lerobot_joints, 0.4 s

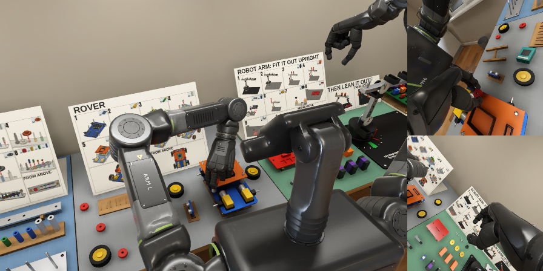R joints 140 57 -75 77 103 -104 4, 461 -351 409, 0 0 -100, 91 42 0, 17, tips 15 24 124, 15 69 126, 6 44 74, -10 40 66, -21 40 59. L joints 117 10 -100 90 133 -111 -135, 380 44 103, 0 0 -100, 82 -57 0, 17, tips 15 -30 125, 24 -62 125, 7 -63 125, -10 -43 56, -22 -42 51. Torso joints 181. Base. Camera -156 249 758, 73 -23 -64, -30 -95 0
{"right_j1.pos": 140.1, "right_j2.pos": 56.5, "right_j3.pos": -75.1, "right_j4.pos": 76.5, "right_j5.pos": 102.9, "right_j6.pos": -104.5, "right_j7.pos": 4.2, "right_grip.pos": 18, "right_thumb_x.pos": 15.4, "right_thumb_y.pos": 24.2, "right_thumb_z.pos": 124.1, "right_index_x.pos": 15.4, "right_index_y.pos": 69.3, "right_index_z.pos": 125.7, "right_middle_x.pos": 6.5, "right_middle_y.pos": 43.6, "right_middle_z.pos": 73.8, "right_ring_x.pos": -9.8, "right_ring_y.pos": 40.1, "right_ring_z.pos": 65.8, "right_little_x.pos": -20.8, "right_little_y.pos": 39.6, "right_little_z.pos": 59.3, "left_j1.pos": 117.1, "left_j2.pos": 10.4, "left_j3.pos": -100.1, "left_j4.pos": 89.8, "left_j5.pos": 132.9, "left_j6.pos": -110.6, "left_j7.pos": -134.9, "left_grip.pos": 18, "left_thumb_x.pos": 14.7, "left_thumb_y.pos": -29.8, "left_thumb_z.pos": 124.6, "left_index_x.pos": 24.0, "left_index_y.pos": -61.6, "left_index_z.pos": 125.4, "left_middle_x.pos": 6.7, "left_middle_y.pos": -62.6, "left_middle_z.pos": 125.4, "left_ring_x.pos": -10.1, "left_ring_y.pos": -43.2, "left_ring_z.pos": 55.8, "left_little_x.pos": -21.9, "left_little_y.pos": -41.6, "left_little_z.pos": 51.1, "t1.pos": 181.4, "forward.pos": 0.0, "left.pos": 0.0, "turn_left.pos": 0.0}

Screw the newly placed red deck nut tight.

{"right_j1.pos": 140.1, "right_j2.pos": 56.5, "right_j3.pos": -75.1, "right_j4.pos": 76.5, "right_j5.pos": 102.9, "right_j6.pos": -104.5, "right_j7.pos": 4.1, "right_grip.pos": 19, "right_thumb_x.pos": 15.8, "right_thumb_y.pos": 23.8, "right_thumb_z.pos": 124.7, "right_index_x.pos": 15.3, "right_index_y.pos": 68.4, "right_index_z.pos": 125.4, "right_middle_x.pos": 6.5, "right_middle_y.pos": 43.7, "right_middle_z.pos": 73.8, "right_ring_x.pos": -9.9, "right_ring_y.pos": 40.1, "right_ring_z.pos": 65.8, "right_little_x.pos": -21.0, "right_little_y.pos": 39.2, "right_little_z.pos": 60.0, "left_j1.pos": 117.1, "left_j2.pos": 10.4, "left_j3.pos": -100.1, "left_j4.pos": 89.8, "left_j5.pos": 132.9, "left_j6.pos": -110.7, "left_j7.pos": -134.8, "left_grip.pos": 34, "left_thumb_x.pos": 14.6, "left_thumb_y.pos": -20.7, "left_thumb_z.pos": 124.8, "left_index_x.pos": 24.1, "left_index_y.pos": -71.3, "left_index_z.pos": 125.4, "left_middle_x.pos": 6.7, "left_middle_y.pos": -72.3, "left_middle_z.pos": 125.6, "left_ring_x.pos": -10.1, "left_ring_y.pos": -42.2, "left_ring_z.pos": 57.3, "left_little_x.pos": -21.9, "left_little_y.pos": -41.1, "left_little_z.pos": 53.1, "t1.pos": 181.4, "forward.pos": 0.0, "left.pos": -0.1, "turn_left.pos": 0.0}
